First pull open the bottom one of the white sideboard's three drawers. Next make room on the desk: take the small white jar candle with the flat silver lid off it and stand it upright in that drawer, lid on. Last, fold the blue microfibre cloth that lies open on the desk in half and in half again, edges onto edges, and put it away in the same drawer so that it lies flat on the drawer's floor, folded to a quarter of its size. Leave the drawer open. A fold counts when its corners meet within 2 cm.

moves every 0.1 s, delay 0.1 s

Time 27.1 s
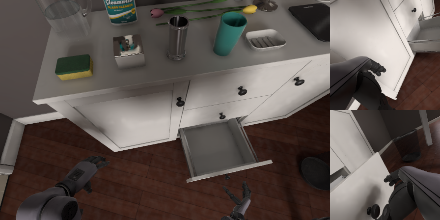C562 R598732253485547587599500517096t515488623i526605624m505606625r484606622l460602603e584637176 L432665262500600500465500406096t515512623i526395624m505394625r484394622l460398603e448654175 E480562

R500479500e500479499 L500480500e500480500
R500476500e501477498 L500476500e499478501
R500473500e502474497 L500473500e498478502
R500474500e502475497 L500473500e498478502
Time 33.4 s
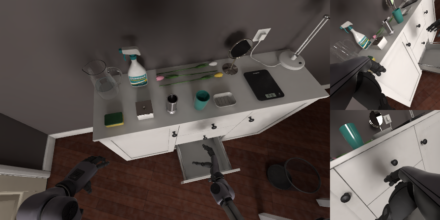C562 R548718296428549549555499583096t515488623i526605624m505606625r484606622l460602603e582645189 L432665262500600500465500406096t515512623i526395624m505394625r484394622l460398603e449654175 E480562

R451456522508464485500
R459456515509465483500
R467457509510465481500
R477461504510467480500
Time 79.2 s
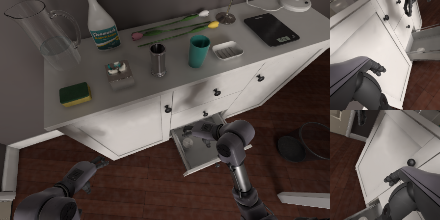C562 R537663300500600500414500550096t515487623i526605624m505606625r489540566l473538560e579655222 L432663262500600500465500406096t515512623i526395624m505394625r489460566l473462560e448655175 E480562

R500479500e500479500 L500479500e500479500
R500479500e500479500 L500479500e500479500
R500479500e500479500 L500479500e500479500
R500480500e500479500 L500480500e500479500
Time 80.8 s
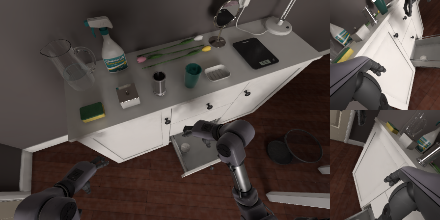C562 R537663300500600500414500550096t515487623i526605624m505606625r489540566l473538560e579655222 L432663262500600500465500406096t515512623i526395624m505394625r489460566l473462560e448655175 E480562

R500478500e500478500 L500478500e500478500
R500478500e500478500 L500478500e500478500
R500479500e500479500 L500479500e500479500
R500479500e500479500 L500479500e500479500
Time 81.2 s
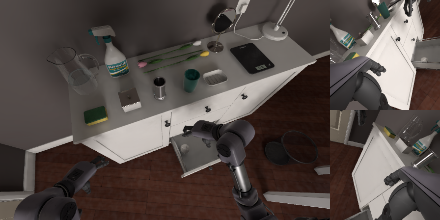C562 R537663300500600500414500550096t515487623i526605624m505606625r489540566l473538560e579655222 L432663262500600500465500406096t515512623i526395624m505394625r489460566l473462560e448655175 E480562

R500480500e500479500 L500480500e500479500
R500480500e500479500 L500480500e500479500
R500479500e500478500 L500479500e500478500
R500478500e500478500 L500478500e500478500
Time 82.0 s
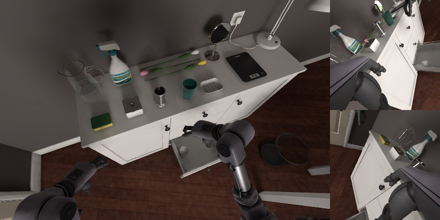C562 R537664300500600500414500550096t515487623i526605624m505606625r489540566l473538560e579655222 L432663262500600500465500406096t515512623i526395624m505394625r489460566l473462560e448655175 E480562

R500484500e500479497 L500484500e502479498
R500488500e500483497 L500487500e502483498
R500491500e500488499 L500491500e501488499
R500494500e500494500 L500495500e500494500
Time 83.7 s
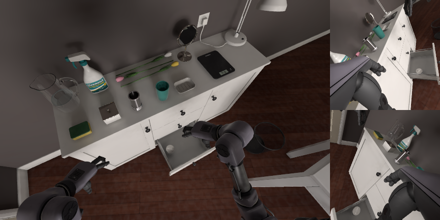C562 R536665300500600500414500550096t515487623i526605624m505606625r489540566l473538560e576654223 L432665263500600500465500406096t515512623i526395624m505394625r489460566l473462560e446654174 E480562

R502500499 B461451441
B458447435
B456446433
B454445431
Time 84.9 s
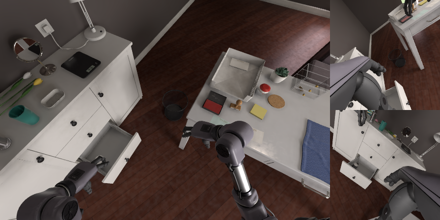C562 R537665300500600500414500550096t515487623i526605624m505606625r489540566l473538560e579654221 L433665262500600500465500406096t515512623i526395624m505394625r489460566l473462560e449654175 E480562

B468459450
B473465457
B478471464
B482477471
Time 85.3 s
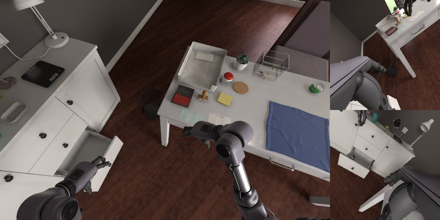C562 R537665300500600500414500550096t515487623i526605624m505606625r489540566l473538560e579654221 L433665262500600500465500406096t515512623i526395624m505394625r489460566l473462560e448654175 E480562

B487483479
B492489488
B497495495
B501495496
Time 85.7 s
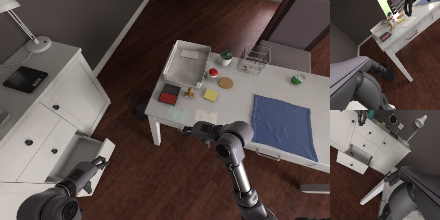C562 R537665300500600500414500550096t515487623i526605624m505606625r489540566l473538560e579654221 L433665262500600500465500406096t515512623i526395624m505394625r489460566l473462560e448654175 E480562

B505489491
B507479483
B508471476
B510462469
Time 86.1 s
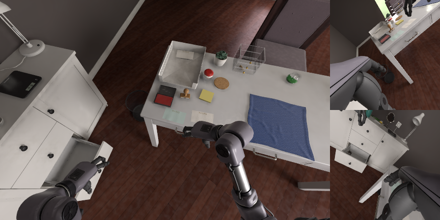C562 R536665300500600500414500550096t515487623i526605624m505606625r489540566l473538560e578654221 L432665262500600500465500406096t515512623i526395624m505394625r489460566l473462560e448654173 E480562

B512455464
B514449458
B516443453
B517438449
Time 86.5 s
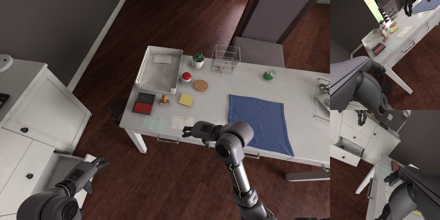C562 R536665300500600500414500550096t515487623i526605624m505606625r489540566l473538560e576654220 L432665262500600500465500406096t515512623i526395624m505394625r489460566l473462560e447654172 E480562

B518435447
B518431444
B518430443
B518428441
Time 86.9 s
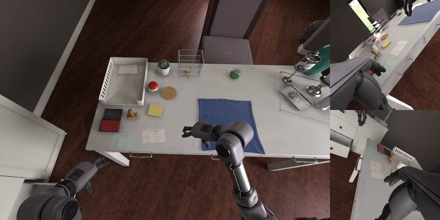C562 R537665300500600500414500550096t515487623i526605624m505606625r489540566l473538560e576654220 L432665262500600500465500406096t515512623i526395624m505394625r489460566l473462560e446654171 E480562

B519429442
B519429442
B518431444
B517436447
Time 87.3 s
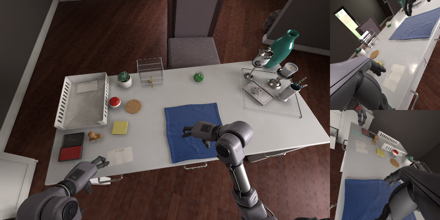C562 R537665300500600500414500550096t515487623i526605624m505606625r489540566l473538560e576654220 L432665263500600500465500406096t515512623i526395624m505394625r489460566l473462560e446654171 E480562

B516438449
B516443453
B514449459
B513456464
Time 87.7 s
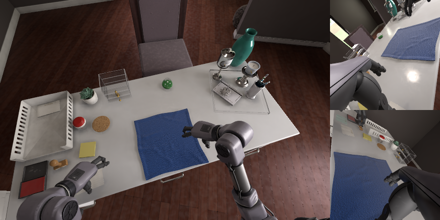C562 R537665300500600500414500550096t515487623i526605624m505606625r489540566l473538560e576654220 L433665263500600500465500406096t515512623i526395624m505394625r489460566l473462560e447654172 E480562

B510464470
B509471475
B506479482
B504488490
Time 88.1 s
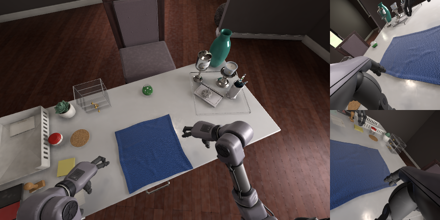C562 R537665300500600500414500550096t515487623i526605624m505606625r489540566l473538560e578654221 L433665262500600500465500406096t515512623i526395624m505394625r489460566l473462560e448654173 E480562

hold
hold
hold
hold
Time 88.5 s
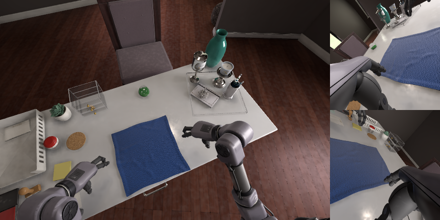C562 R537665300500600500414500550096t515487623i526605624m505606625r489540566l473538560e579654221 L432665262500600500465500406096t515512623i526395624m505394625r489460566l473462560e449654175 E480562

hold
R496502504500497500500t500503501i500498501m500498500 L500502506500503500500t500498501i500502501m500502500
R490504510500494501500t500506502i499494501m500494500 L499504513500506500500t500495501i499505501m500506500
R482508520500488501500t500509501i499491501m500491500 L499508526501511499500t500491501i499509501m500509500
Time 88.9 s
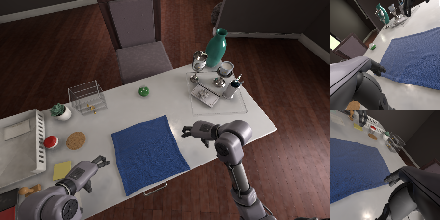C562 R536665300500600500413500549096t515488623i526605625m505606625r489540566l473538560e578654222 L432665263500600500463500407096t515512623i526395625m505394625r489460566l473462560e448654176 E480562

R476511528500483501500t500510501i499490500m500490500 L500511535501515499500t500490501i499510500m500511500
R471514533500480502500t500510500i499490500m500490500 L499514542501518499500t500489500i499510500m500511500
R469514535500479502500t500510500i499490500m500489500 L499515545502520499500t500490500i499509500m500511500
R468515535500478502500t500510500i499490500m500489500 L500515546502520498500t500489500i499510500m500510500
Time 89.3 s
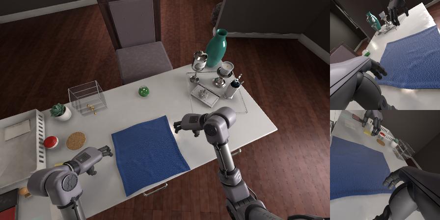C562 R525671312498600500403498525075t515501625i524590626m505592625r489540566l473538560e569654235 L432671278502600501443502418074t515498625i525409626m505408625r489460566l473462560e447654190 E480562

R468514535501478502500t500511500i499490500m500489500 L500514545502520498500t500489500i499510500m500510500
R469515535501478503500t500510500i499490500m500489500 L500515545502520499500t500489500i499511500m500511500
R469515535500478502500t500509500i499489500m500489500 L499515545502520499500t500490500i499511500m500511500
R470514534500479502500t500509500i500495500m500495500 L499514543501519499500t500491500i500505500m500505500
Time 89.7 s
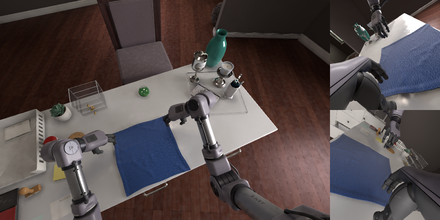C562 R512677327495600499400495493049t515514625i523578626m505578625r489540566l473538560e556650254 L432677297504600502421505439048t515485624i523422626m505422625r489460566l473462560e445651212 E480562

R472512531501481502500t500502500i500496500m500495500 L499513539501517499500t500498500i500505500m500505500
R479510523501486502500t500503500 L500510530502513499500t500497500
R487507514500491501500t500502499i500497499 L501507519501509500500t500498499i500504499
R494504505500495500500t500510498i500494499m500496499r500500498l500500498 L500504508t500489498i500506499m500505499r500500497l500500498
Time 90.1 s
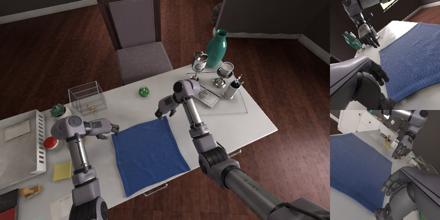C562 R502682338493600498405493469038t515519625i523572626m505572625r489540566l473538560e545640271 L432682312507600503410507458036t515479625i523428626m505428625r489460566l473462560e442642231 E480562

R498502501t500501500i500499500m500499500r500499500l500499500 Lt499500500i500500499m500501500r500500499l500501500
Rt500500501i500502500m500501500r500500501l500500501 L500500500501500500500t500502500i500498500m500499500r500500501l500500501
Rr500500501l500500501 Lt500504501l500500501
Rt500499500 Lr500500501
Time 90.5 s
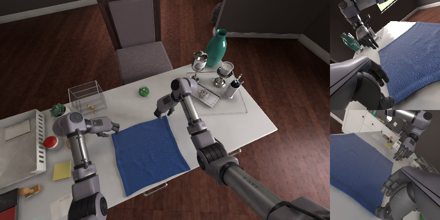C562 R501682339494600497406493466032t515523624i523570625m505570625r489540566l473537559e544637275 L432683314506600503409507460031t515476624i523430625m505430625r489460565l473463559e442639235 E480562

R500501501
R500505502 L499505501
R501510503 L498510501
R501516503 L498516502
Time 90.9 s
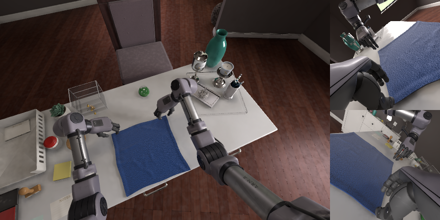C562 R501684340494600497406493466035t515522624i523572625m505572625r489540566l473538560e544637275 L432684314507600503409507460034t515478624i523429625m505429625r489460566l473463560e442640235 E480562

R501519504 L498519502
R501518503 L499519502
R501515501 L499515501
R500511500 L500511500
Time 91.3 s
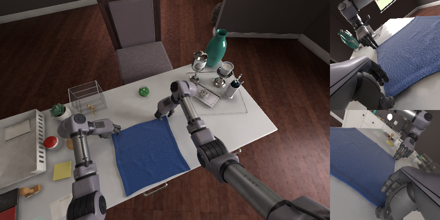C562 R501691341494600497406493466035t515522624i523572625m505572625r489540566l473538560e544635277 L431691315507600503409507460034t515478624i523429625m505429625r489460566l473463560e441639236 E480562

R500507500 L500507499
hold
hold
R500504498t498500500
Rt497500500
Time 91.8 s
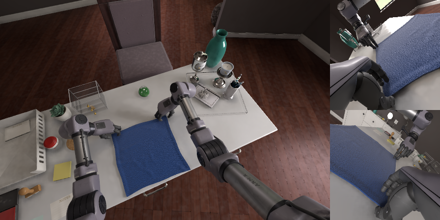C562 R501693341494600498406494466034t517523624i523572625m505572625r489540566l473538560e543635277 L431693315506600503409507460033t516477624i523429625m505428625r489460566l473463560e441638236 E480562

Rt498501500i500499500m500498500 Lt499500500m500502500
Ri500500501m500499500 Lt499498500m500501500
R499503498t499506499i500498500m500497499r500500498l500500499 L502503499t500493499i500502500m500503499r500500498l500500498
R498503497t499512498i500495499m500494498r500500497l500500497 Lt500488497i500505499m500505498r500500497l500500497
R497502497i500495499r500500497 L503502500t500488497r500500497
Rt501512497i499493498m500493498r500500497l500500497 L504501500t501488497i500506499m500506499r500500497l500500498
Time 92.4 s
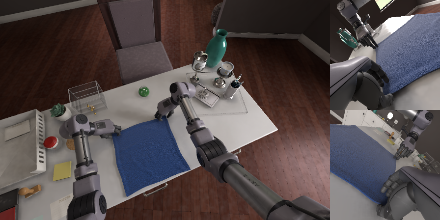C562 R501693341494600498406494466024t516530623i522569625m505568624r489540564l473538558e543635277 L432693315506600503409507460022t516469623i522431624m505432624r489460564l473463557e441638236 E480562

R498501498t501510498i499493499m500493499r500500497l500500498 L503500500t501491498i500506499m500505499r500500497l500500498
R497501498t501508498r500500497l500500498 L503501501i500505499m500505499r500500497l500500498
R497500498t500505499i500495500m500496500r500500497l500500498 L503501501t500495499i500505499m500504499r500500497l500500498
R497500499t500504499i500495499m500496499r500501497l500501498 L503500501m500504499r500499497l500499498
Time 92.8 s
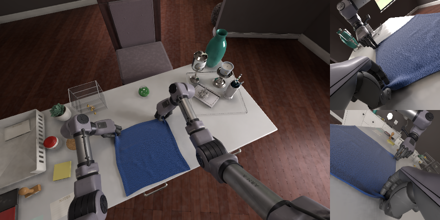C562 R500693340494600497406493466006t517541621i522562624m505561623r489540560l473538555e543635276 L433693315507600503409507460008t517460620i522437623m505437623r489460560l473463555e442638236 E480562

R497501499t500505499i500495499m500496499r500501497l500501498 L503500501t500496499i500504500m500504499r500499497l500499498
R497501499m500496499l500501498 L503501501t500496499m500505499l500499498
R497501499t500505498i500496499m500496499r500501498l500501498 L503501501t500496499i500503500r500499498l500499498
R497501498t500506498i500495499m500496499 L503500501t499495499i500503500m500505499
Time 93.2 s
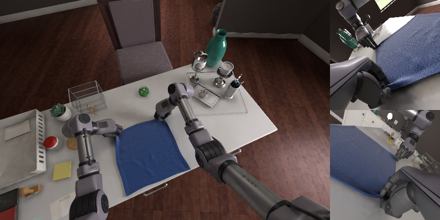C562 R499693340494600497406493466003t516542621i522560624m505559623r488541557l473539553e542635276 L434693316506600503409507460004t517459620i522440624m505438623r488459557l473462553e443638237 E480562

R497501498r500502499l500501499 L503500501t499494499i500504499m500504499r500498499l500499499
R498501498m500496499l500501499 Ll500499499
R499501499t501507498i500495499 L502501500t500493498i500505499m500504499
R499500499m500496499 Li500506499m500505499
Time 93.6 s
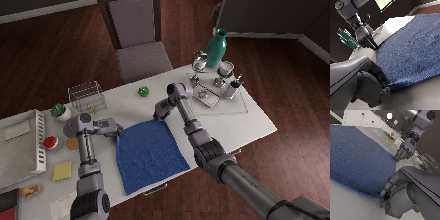C562 R497693340494600497406493466002t516541621i522559624m505557623r488543556l472540551e541635276 L435693316506600503409507460002t517458621i522440624m505441623r488457556l472460551e443638237 E480562

R500499499501501501500t501508498i500494499m500496499 L501499499501499500500
R503493495502503503500m500495498 L501493495503497500500t500492497
R507486491504505505500t501509497i499493498m500495498 L502486489506495499500t500491497i499506498m500505498
R511476485507507507500t501510497m500494498 L503476482510493499500
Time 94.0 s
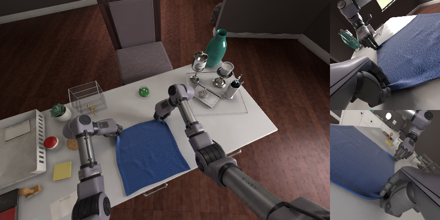C562 R498691339491600500406491468002t516541622i522559625m505557624r488543556l472540551e542637273 L436691315506600506410508458001t517458622i522441625m505443624r488457556l472460551e444640235 E480562

R513470480510508509500 L504470476514492500500i499507498
R514468473513507510500i499492498 L508468470516493502500t500491497m500506498
R515471468515504510500t501510496m500493497 L512471466517496504500
R515474464517502509500 L514474464518498505500t500490497
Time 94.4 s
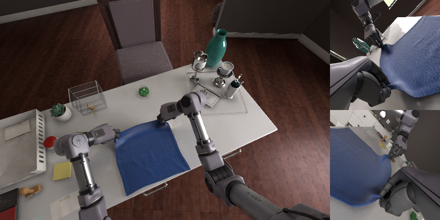C562 R502679330480597517404484476001t516542622i521559625m505557624r488543556l472540551e551648257 L438679306503596526414516451001t516458622i522441625m505443624r488457556l472460551e448650217 E480562

R516478461518500508500t501511496i499491497 L516478461519500507500i499508497
R516484459518500508500 L516484458519500507500t501490496m500507497
R517489458518500508500 L517489457518500507500t501490496
R518495457518499507500 L517496458517500507500
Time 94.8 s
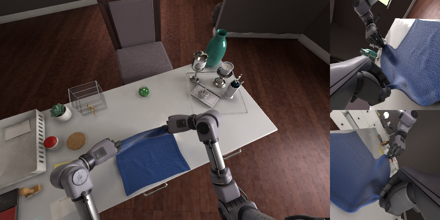C562 R508671317471588538406480473001t516541623i521558625m505556624r488543556l472540551e562655234 L443671293495588548413520455001t516457622i522441625m505443625r488457556l472460551e457655193 E480562

R518500457517499507500 L517501458517501507500
R517506459516500507500m500494498 L517507459516500506500
R515510461514500506500 L515511461514500506500
R512510471510500504500t501512496 L511510470510500504500
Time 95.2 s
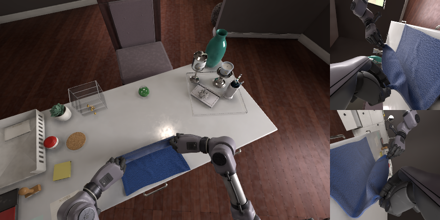C562 R515670299462571559408478467000t516541623i521558625m505555624r488543556l472540551e576652207 L450670274487571569411522461000t516457622i522441625m505444624r488457556l472460551e467652166 E480562

R508508481507500503500m500494497 L507507481507500503500
R503504493i499491497 L503504493
R501501498t501513495m500494497 L502502498
hold
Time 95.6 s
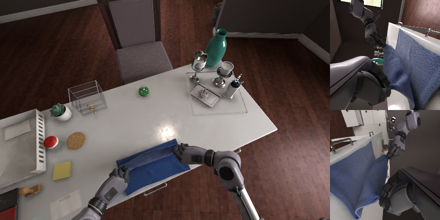C562 R518673292460565565409478465000t516542623i521558625m505553624r488543556l472540551e584647195 L453673267485565575410522462000t516457622i522441625m505444624r488457556l472460551e471646151 E480562

hold
Rm500495498
Ri499490497
hold
R501502498501500500500 L501501498501500500500
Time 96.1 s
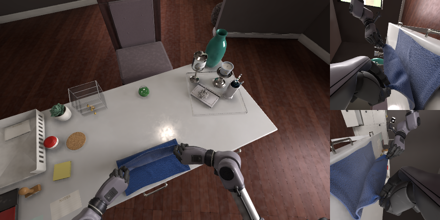C562 R518673292460565565409478465000t516542623i521558625m505553624r488543556l472540551e584647195 L453673267485565575410522462000t516457622i522441625m505444624r488457556l472460551e471646151 E480562

R503505493502500501500i499489496m500497499 L502504494
R506509485502500501500 L505509486502500501500
R509513477503500501500 L508513480504500502500
R510514476504500502500t502512496 L509514479504500502500
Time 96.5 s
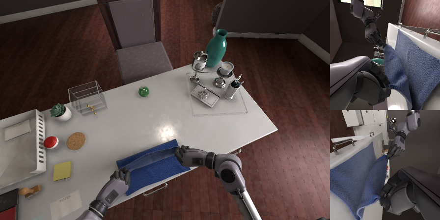C562 R519675289459563566409478465000t515544622i521558626m505550623r488543556l472540551e586645192 L454674265484563576410522463000t516457622i522441625m505444624r488457556l472460551e472644148 E480562

R508512481503500502500 L507511483503500501500
R505506490502500501500 L504507491502500501500
R501502497t502512495i499488496m500497499
hold
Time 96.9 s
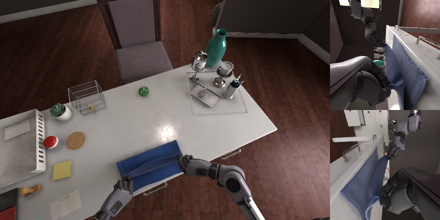C562 R522679282458560569409478464000t515544623i521558626m505550623r488543556l472540551e593639185 L457679258483560578410522464000t516457622i522441625m505444624r488457556l472460551e472639140 E480562

L500500500
Rm500496498
Rt502513495
R501502498501500500500 L500501498
R502505495 L502504495501500500500
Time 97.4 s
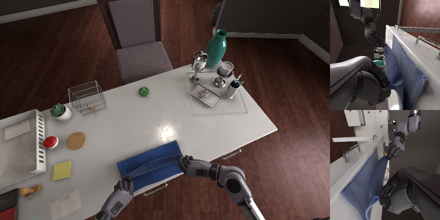C562 R522679281458559569409478464000t515544623i521558626m505549623r488543556l472540551e593639185 L457679258483559579409522464000t516457622i522441625m505444624r488457556l472460551e473639140 E480562

R504509491502500501500 L504509491503500501500
R505514488503500501500 L505515488504500501500
R505515488503500501500 L504516489503500501500
R502512492 L502512492
